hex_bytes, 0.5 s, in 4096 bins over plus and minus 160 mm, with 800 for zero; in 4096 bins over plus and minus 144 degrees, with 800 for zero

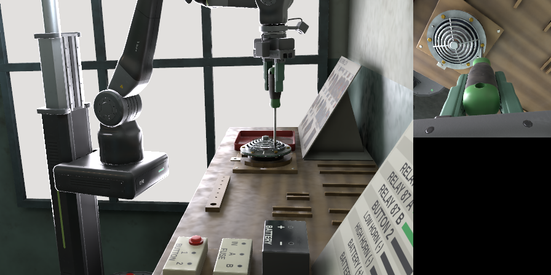R 166 151 1177, 0 100 0, 50 0 -87, 31. Base. Camera 378, -1 23 97, 100 4 0

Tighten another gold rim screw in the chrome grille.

82282F8028008004B2CE0800800800
